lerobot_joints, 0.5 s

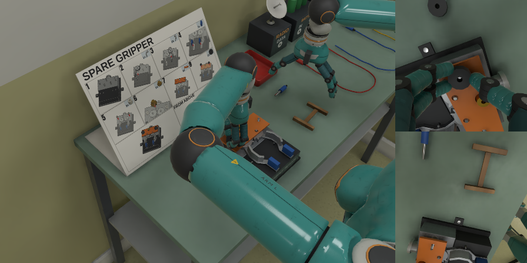R joints 76 70 -50 104 89 -97 -148, 472 -273 138, 0 0 -100, -95 -31 0, 126, tips 0 -90 136, 12 89 137, -12 89 138. L joints 103 29 -83 78 -86 81 46, 501 -16 84, 0 0 -100, 92 -40 0, 18, tips 0 18 145, 12 -16 146, -12 -18 146. Torso joints 462. Base. Camera 79 566 915, 45 -48 -75, -71 -71 3
{"right_j1.pos": 75.5, "right_j2.pos": 70.2, "right_j3.pos": -50.3, "right_j4.pos": 104.3, "right_j5.pos": 89.1, "right_j6.pos": -97.1, "right_j7.pos": -147.7, "right_grip.pos": 100, "right_thumb_x.pos": 0.0, "right_thumb_y.pos": -89.9, "right_thumb_z.pos": 136.2, "right_index_x.pos": 11.5, "right_index_y.pos": 88.8, "right_index_z.pos": 137.4, "right_middle_x.pos": -11.5, "right_middle_y.pos": 89.0, "right_middle_z.pos": 137.5, "left_j1.pos": 102.7, "left_j2.pos": 29.2, "left_j3.pos": -82.7, "left_j4.pos": 77.8, "left_j5.pos": -85.8, "left_j6.pos": 81.3, "left_j7.pos": 46.0, "left_grip.pos": 14, "left_thumb_x.pos": 0.0, "left_thumb_y.pos": 17.9, "left_thumb_z.pos": 144.6, "left_index_x.pos": 11.5, "left_index_y.pos": -16.4, "left_index_z.pos": 145.8, "left_middle_x.pos": -11.5, "left_middle_y.pos": -17.9, "left_middle_z.pos": 146.3, "t1.pos": 461.5, "forward.pos": 0.0, "left.pos": 0.0, "turn_left.pos": 0.0}

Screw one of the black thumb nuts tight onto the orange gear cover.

{"right_j1.pos": 75.5, "right_j2.pos": 70.2, "right_j3.pos": -50.3, "right_j4.pos": 104.4, "right_j5.pos": 89.1, "right_j6.pos": -97.1, "right_j7.pos": -147.7, "right_grip.pos": 100, "right_thumb_x.pos": 0.0, "right_thumb_y.pos": -89.8, "right_thumb_z.pos": 136.2, "right_index_x.pos": 11.5, "right_index_y.pos": 88.7, "right_index_z.pos": 137.5, "right_middle_x.pos": -11.5, "right_middle_y.pos": 89.0, "right_middle_z.pos": 137.6, "left_j1.pos": 101.9, "left_j2.pos": 29.1, "left_j3.pos": -81.4, "left_j4.pos": 78.5, "left_j5.pos": -87.3, "left_j6.pos": 82.1, "left_j7.pos": -17.5, "left_grip.pos": 2, "left_thumb_x.pos": 0.0, "left_thumb_y.pos": 7.0, "left_thumb_z.pos": 140.7, "left_index_x.pos": 11.5, "left_index_y.pos": -9.1, "left_index_z.pos": 143.3, "left_middle_x.pos": -11.5, "left_middle_y.pos": -7.8, "left_middle_z.pos": 142.8, "t1.pos": 461.5, "forward.pos": 0.1, "left.pos": 0.0, "turn_left.pos": 0.0}
